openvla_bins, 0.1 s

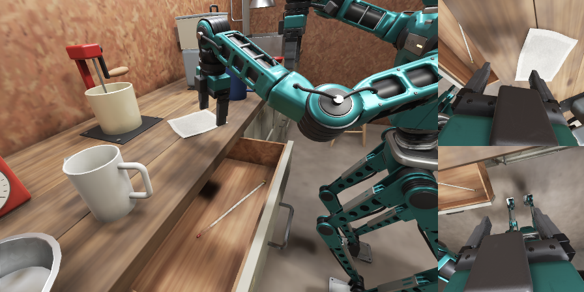R 230 -266 635, 8 85 52, 43 -50 75, 94. L -20 -98 590, -4 74 67, -53 -58 61, 86. Camera 462, -8 -85 -52

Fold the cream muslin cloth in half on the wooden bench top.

128 128 128 128 128 128 255 125 132 138 124 129 125 125
